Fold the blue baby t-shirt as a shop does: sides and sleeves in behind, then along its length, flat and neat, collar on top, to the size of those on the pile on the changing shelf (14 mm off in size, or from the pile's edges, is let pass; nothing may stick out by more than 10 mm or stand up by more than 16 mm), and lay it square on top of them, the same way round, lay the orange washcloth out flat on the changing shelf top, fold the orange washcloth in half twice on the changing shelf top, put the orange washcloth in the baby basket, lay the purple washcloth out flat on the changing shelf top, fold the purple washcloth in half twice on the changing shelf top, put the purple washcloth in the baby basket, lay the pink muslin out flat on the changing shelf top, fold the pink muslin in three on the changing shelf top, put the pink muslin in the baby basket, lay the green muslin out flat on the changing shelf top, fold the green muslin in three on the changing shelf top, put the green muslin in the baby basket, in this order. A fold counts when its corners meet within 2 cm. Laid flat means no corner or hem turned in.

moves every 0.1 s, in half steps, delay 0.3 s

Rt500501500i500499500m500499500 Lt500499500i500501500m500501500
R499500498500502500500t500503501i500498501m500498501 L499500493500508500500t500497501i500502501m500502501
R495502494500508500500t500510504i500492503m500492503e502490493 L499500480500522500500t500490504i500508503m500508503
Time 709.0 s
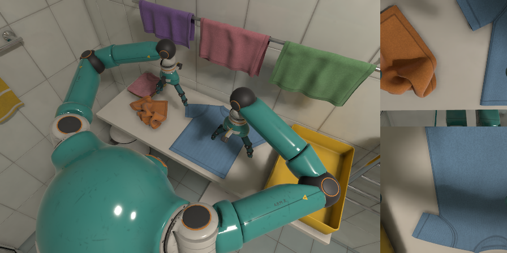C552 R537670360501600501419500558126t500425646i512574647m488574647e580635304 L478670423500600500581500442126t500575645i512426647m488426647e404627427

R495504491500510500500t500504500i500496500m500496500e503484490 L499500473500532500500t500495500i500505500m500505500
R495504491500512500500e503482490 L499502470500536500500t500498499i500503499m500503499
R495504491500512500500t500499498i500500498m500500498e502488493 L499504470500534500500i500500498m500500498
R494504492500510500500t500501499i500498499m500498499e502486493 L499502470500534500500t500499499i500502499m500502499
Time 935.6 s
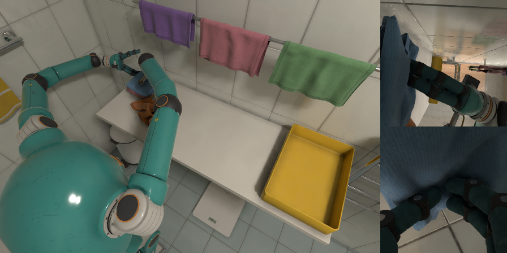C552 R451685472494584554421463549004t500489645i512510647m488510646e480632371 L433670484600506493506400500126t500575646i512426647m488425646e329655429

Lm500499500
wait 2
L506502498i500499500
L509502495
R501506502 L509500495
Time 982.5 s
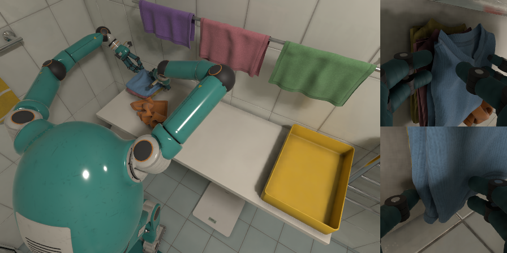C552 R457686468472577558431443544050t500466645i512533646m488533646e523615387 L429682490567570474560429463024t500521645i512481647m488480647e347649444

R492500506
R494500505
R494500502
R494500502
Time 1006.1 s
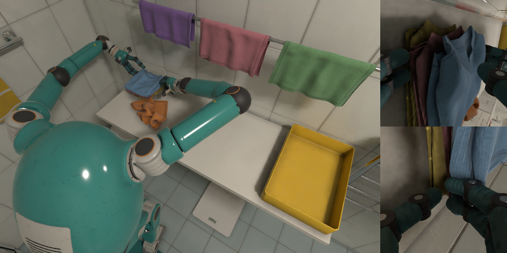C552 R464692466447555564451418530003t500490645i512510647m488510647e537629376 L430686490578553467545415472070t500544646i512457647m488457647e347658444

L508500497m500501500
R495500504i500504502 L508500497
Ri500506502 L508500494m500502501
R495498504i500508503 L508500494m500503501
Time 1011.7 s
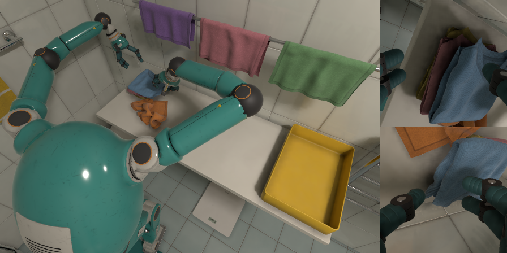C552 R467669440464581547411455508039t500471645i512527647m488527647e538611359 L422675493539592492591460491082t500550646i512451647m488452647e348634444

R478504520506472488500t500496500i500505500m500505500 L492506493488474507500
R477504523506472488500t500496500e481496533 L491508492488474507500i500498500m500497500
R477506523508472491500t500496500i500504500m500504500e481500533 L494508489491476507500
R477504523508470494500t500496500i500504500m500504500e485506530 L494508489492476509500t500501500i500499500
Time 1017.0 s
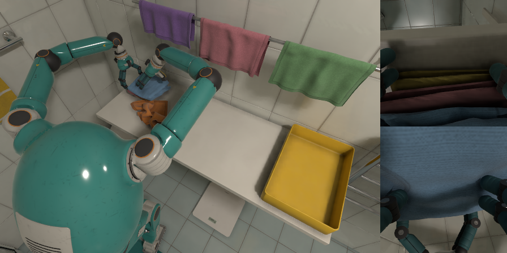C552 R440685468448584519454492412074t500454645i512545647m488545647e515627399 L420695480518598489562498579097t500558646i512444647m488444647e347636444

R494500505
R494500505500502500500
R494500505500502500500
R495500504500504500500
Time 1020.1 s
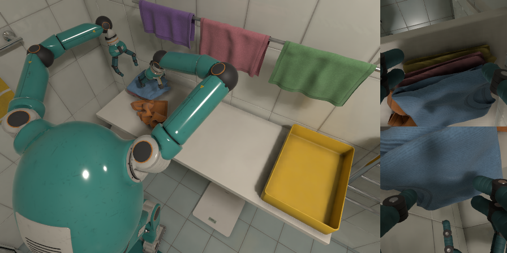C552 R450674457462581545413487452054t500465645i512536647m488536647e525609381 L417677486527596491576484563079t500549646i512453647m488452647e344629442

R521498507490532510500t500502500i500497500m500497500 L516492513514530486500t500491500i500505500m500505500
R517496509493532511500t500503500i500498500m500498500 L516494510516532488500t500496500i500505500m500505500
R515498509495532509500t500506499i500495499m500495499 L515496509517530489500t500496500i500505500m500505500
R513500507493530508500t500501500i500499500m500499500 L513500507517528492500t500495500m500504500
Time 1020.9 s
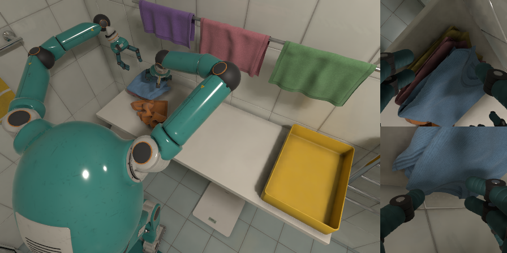C552 R459673459473581552405470498041t500472645i512530646m488530646e525606379 L423674490541591497590460518060t500539646i512463647m488463647e344633443

R512504511496528508500t500499500i500498500m500498500e494496505 L514502504519528495500t500497500i500503500m500503500
R510502513496528508500m500499500 L512502503519528495500i500501500
R510502513496528508500t500501500 L512502503518528493500t500494500i500504500m500505500
R513504513497528510500t500505499i500496499m500496499 L512500503518528493500t500499500i500501500m500501500
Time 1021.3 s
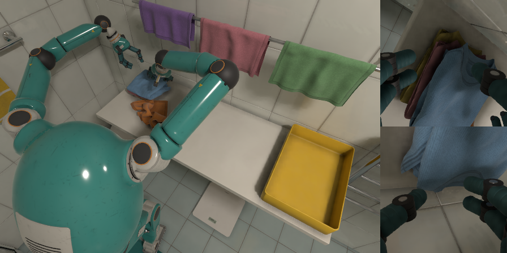C552 R461674461478581554409464518038t500473645i512528647m488528647e523605379 L426674492545589501589456491052t500535645i512466646m488466646e344634443

R511504514497526510500t500501500i500499500m500499500 L512500503519528495500t500494499i500505499m500504499
R510506513495526509500t500504499i500495499m500495499 L512500503519528495500t500498500i500502500m500502500
R506504511495522507500t500499501i500500501m500500501 L511500501516524495500t500496500i500502500m500503500
R505502506498512504500 Lt500491498i500507499m500508499
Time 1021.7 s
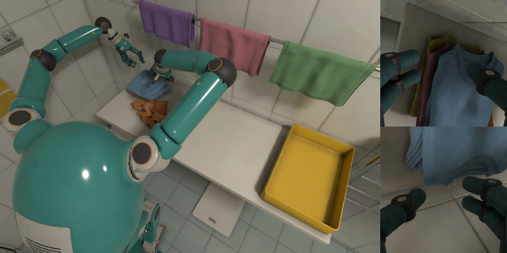C552 R463674464483581556416459535035t500474645i512526646m488526646e522605380 L429674492548587502584454470046t500532645i512468646m488469647e343635443

R501500502 Lt500499500i500501500m500501500
Lt500502501i500500501
hold
R510510500501500502500t500502499i500497499m500498499 L496498501501500502500t500505501i500497501m500496501
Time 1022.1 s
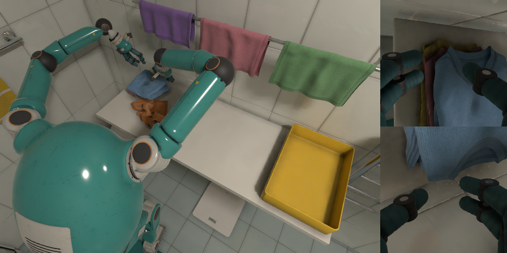C552 R465675466487582556424456548033t500475645i512525647m488525647e521605382 L431674493552585504576456452038t500527645i512472646m488473646e343637443

R530530499502498506500t500506498i500494498m500494498e524518486 L487492500502500503500
R543544496502498512500t500502500i500498500m500498500e537528479 L482486497502500503500t500505500i500496500m500495500
R539544497504498515500t500503500i500498500m500498500e535530480 L479484493501500504500
R524540498504498512500t500500501 L480482491501500504500t500505500i500495500m500495500
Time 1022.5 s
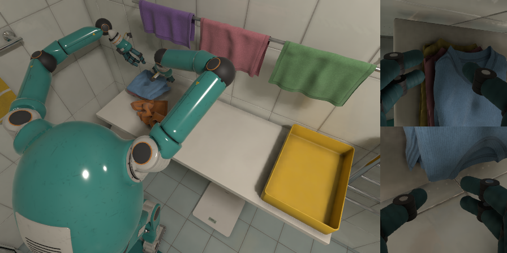C552 R466676466486582556425455547032t500475645i512524647m488524647e523607381 L430674493551586505576457452042t500530646i512471647m488471647e342636443

R508540501499498506500t500502500i500498500m500498500 L478484489502500503500
R500536503496498501500t500507498i500494498m500494498 L477482487502500503500t500505500i500495500m500495500
R498530504494496499500t500501500i500499500m500499500 L477482487501500504500
R500526503494498499500t500504499i500497499m500497499 L482484487501500504500t500504500i500496500m500496500
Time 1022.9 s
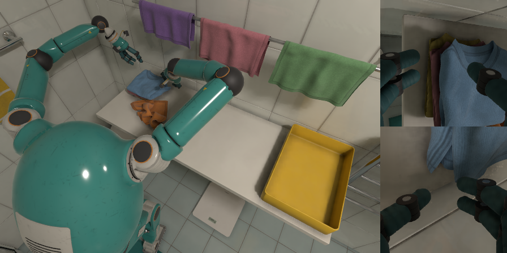C552 R473685466479579558428448545026t500478645i512521646m488522646e529611378 L426670491549587506578459452050t500534646i512467647m488467647e340634442

R497520502497498500500t500499501i500501501m500501501 L486488486502500503500i500497500
R495518504497498500500t500498501i500501501 L484490487502500503500t500503500i500496500m500497500
R494514505497498500500 L486490488
R492512506497498500500 L488492489500500503500t500504500i500496500m500496500
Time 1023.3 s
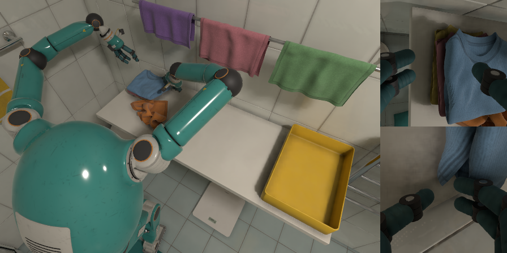C552 R473692466478581554427449546019t500482644i512518646m488518645e528615381 L421667488546588507579463451061t500540646i512462647m488462647e334631441

R492510506496500501500 L491494489501500504500t500503500m500497500
R494508505497500500500 L495496491
hold
hold
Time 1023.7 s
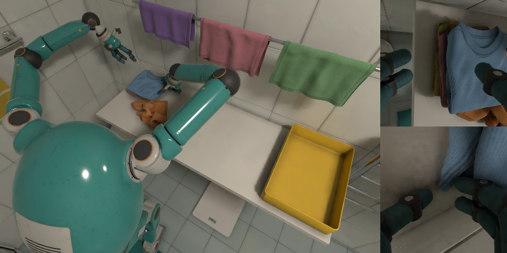C552 R472695467477582552426450546022t500480645i512519646m488519646e526616384 L418665486545589509580465451068t500543646i512458647m488458647e331630440

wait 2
Ri500501500
Rt500500501i500499500m500499500
R499502498499500498500t500502500i500498500m500498500
R496502495498500497500t500506498i500495499m500496499
R493502495496500495500t500510497i500492498m500492498
R493500495t500509497i500493498
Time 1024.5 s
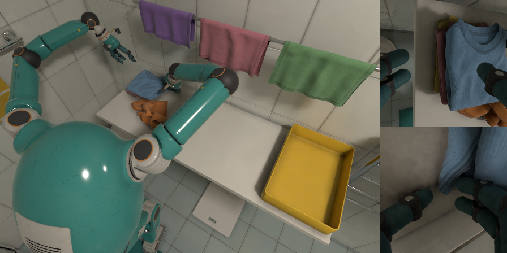C552 R471695468477582552426451546022t500480645i512519646m488519646e526616384 L418664485544590509580466450070t500544646i512457647m488457647e331630439

R496500495496500495500t500497502i500502501m500502501
R498502497495500494500t500496503i500503502m500502502
R500502500497500492500t500498501i500501501m500501501
R498502501498500494500t500506498i500495499m500495499
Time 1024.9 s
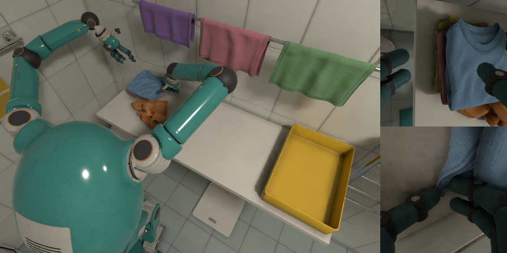C552 R470696467479584550425454547005t500490643i512512645m488512645e525615385 L418664485544590509580466450070t500544646i512457647m488457647e331630439

R498502501496500495500t500500501i500500501m500499500
R499502498495500494500t500501500i500499500m500498500
R499502498497500492500t500507497i500495498m500494498e486492508
R498502501497500492500t500514494i500489496m500489496e485492510
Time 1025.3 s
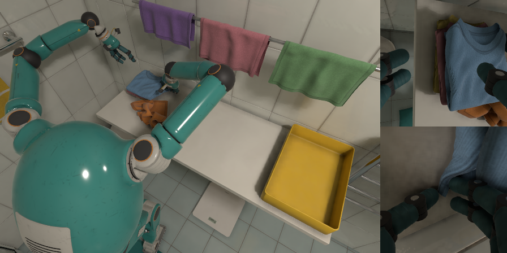C552 R470696466483586547423458549006t500489644i512512646m488512646e523615387 L418664485544590509580466450070t500544646i512457647m488457647e331630439

R498502501495500494500t500513494i500490496m500490496e486492508
R500500500496500495500i500492497m500493497
R499502498496500495500t500506497m500494498
R500502500497500492500
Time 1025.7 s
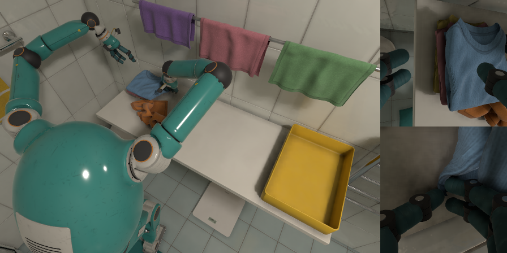C552 R470697466487589545421464550000t500496641i512506644m488506644e520613389 L418664485544590509580466450070t500544646i512457647m488457647e331630440

R500502500i500496499
R500502500t500506498m500494498
hold
Ri500495498 L500500500
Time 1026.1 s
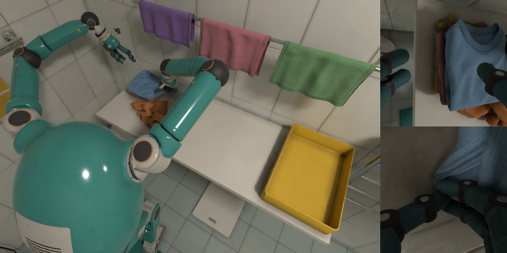C552 R470697466491590542420468550000t500498641i512503643m488505644e518612390 L418664485544590509580466450070t500544646i512457647m488457647e331630440

Rt500507497i500494498m500493497
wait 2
R502494496502500499500i500494497m500492497
R505488491504502499500t500507496
R506482488507502499500i500493497
R504480489507502499500
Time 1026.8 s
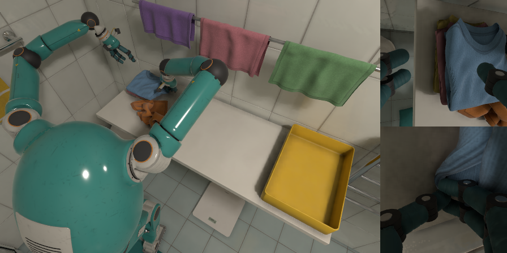C552 R470697466491590542420469551000t500499642i512503644m488505644e518612390 L418664485544590509580466450070t500544646i512457647m488457647e331630440

R503478488507502499500
R503476488507502499500t500508496
R501474489506502498500
R500472487503502498500
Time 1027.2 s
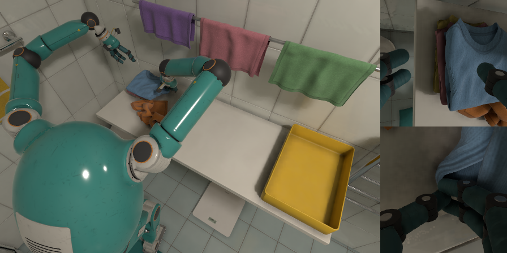C552 R471693464493588547420467550000t500499641i512502644m488504645e520610386 L418664485544590509580466450070t500544646i512457647m488457647e331630440

R499468486503502498500
R499466486506502498500e501478482
R496464485505502496500
R497464487505502496500
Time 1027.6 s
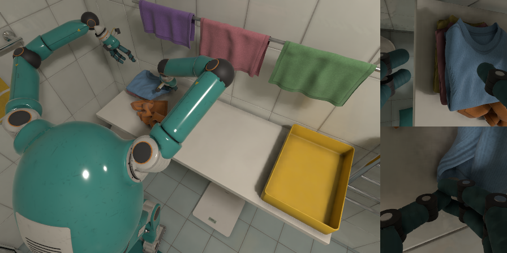C552 R471688461494586550420466550000t500499642i512502644m488504645e522608383 L418664485544590509580466450070t500544646i512457647m488457647e331630440

R498478491
R499492498
hold
hold
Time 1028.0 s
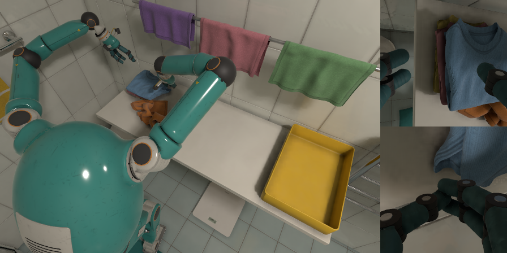C552 R470680458497584554420466550000t500499642i512502644m488504645e522603379 L418664485544590509580466450070t500544646i512457647m488457647e331630440

R503514510496498508500
R507528522491494515500t500503498i500497498m500496498
R509534524490494516500t500490502i500509501m500507501
R503532520490494516500t500489504i500509502m500507502
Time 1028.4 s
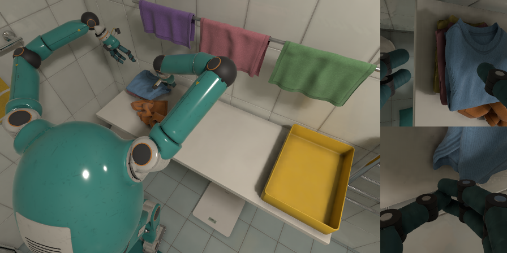C552 R470679458497584554420466550000t500499642i512502644m488504645e522603379 L418664485544590509580466450070t500544646i512457647m488457647e331630440

R500532513490494510500t500483504i500515503m500513502
R497534510491494505500t500492502i500507501m500507501
R498532507491496502500t500493501i500507501m500507501e489510519
R497528505490496500500t500497500i500503500m500503500e487506518
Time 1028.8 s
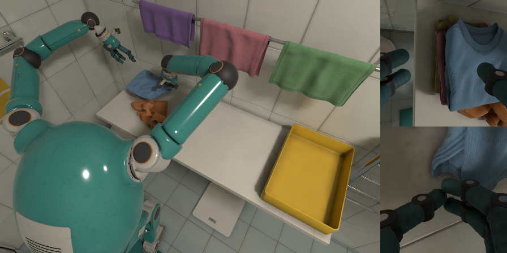C552 R471687463484587546423460549003t500490644i512510645m488510646e524610382 L418664485544590509580466450070t500544646i512457647m488457647e331630440

R495522504490498497500e487508518
R495518504491498495500
R495514504492498493500
R494512502494500492500t500501500i500499500m500499500
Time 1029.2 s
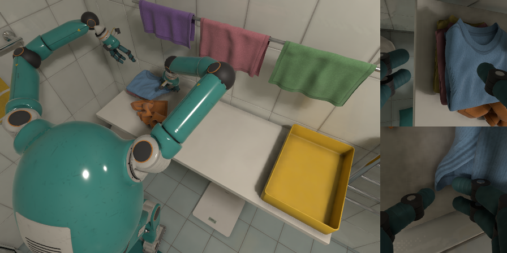C552 R470693464482590539421463549019t500481646i512518647m488518647e522613387 L418664485544590509580466450070t500544646i512457647m488457647e331630440

R495510504494500492500
R494506505492500493500
R497504502i500501500
R497504500
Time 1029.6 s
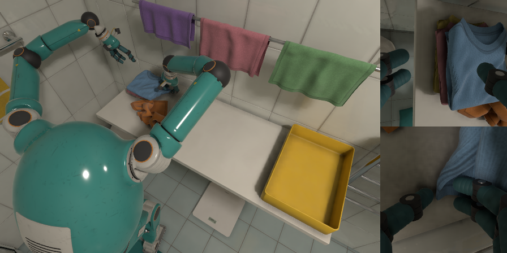C552 R470696464486593535420469551019t500481645i512517646m488518646e519613389 L418664485544590509580466450070t500544646i512457647m488457647e331630440

hold
Rt500499500i500501501
hold
Ri500501501
Rt500501500i500499500m500499500
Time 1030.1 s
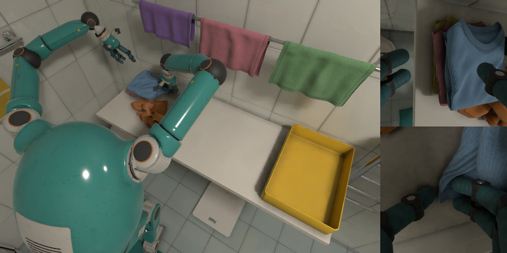C552 R469696465489594532419473551018t500482645i512517647m488517646e517613391 L418664485544590509580466450070t500544646i512457647m488457647e331630440

R500504500498500497500t500505499i500496499m500496499
R500504500496500495500t500509497i500493497m500493498
R498502501498500494500t500513495i500490496m500490496
R498502501499500496500m500492497
R500502500498500497500t500508497i500493498m500493498
R501502502496500495500t500506498i500494499m500494499
hold
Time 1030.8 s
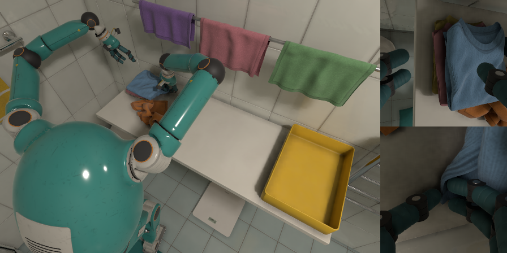C552 R469697465492595530418476552000t500493641i512509644m488509644e515613393 L418664485544590509580466450070t500544646i512457647m488457647e331630440

R498500501499500496500t500507498i500493498m500495499
R500500500498500494500
R500502500496500495500t500508497i500492497m500494498
R500502500496500495500
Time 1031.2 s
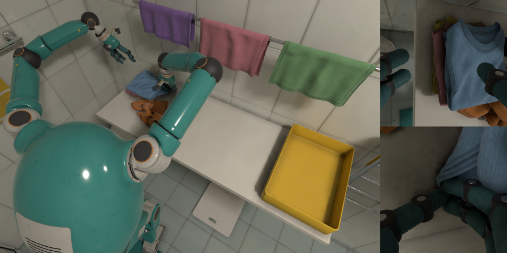C552 R469697465494596528417479552000t500494642i512507644m488505644e514613394 L418664485544590509580466450070t500544646i512457647m488457647e331630440

R497502500496500495500t500508496i500491496
Rt500509496i500490496m500493497
R498502501498500497500
hold
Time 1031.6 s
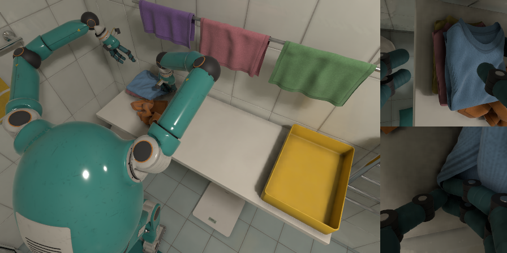C552 R469697465497596526417483553000t500495642i512508645m488505644e512613395 L418664485544590509580466450070t500544646i512457647m488457647e331630440

R500502500
hold
hold
hold
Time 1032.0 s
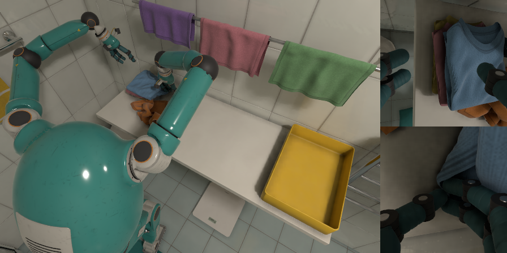C552 R469697465499597525416486553000t500495643i512507645m488504644e511613396 L418664485544590509580466450070t500544646i512457647m488457647e331630440

R502496496506500501500
R504490492511502501500
R505484491512502503500
R503482490512502503500
R503480490512502503500e513478477
R503480490512502503500
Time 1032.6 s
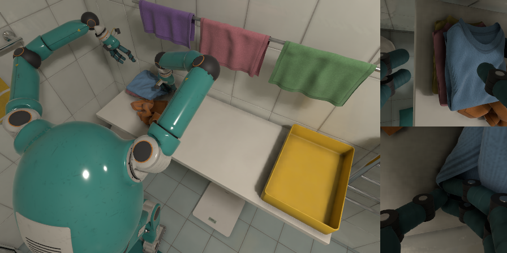C552 R469696464499596528417483553000t500495643i512508645m488504644e512611394 L418664485544590509580466450070t500544646i512457647m488457647e331630440

R501478492512502503500
R500478490511502501500
R498476488510502500500
R498474488510502500500
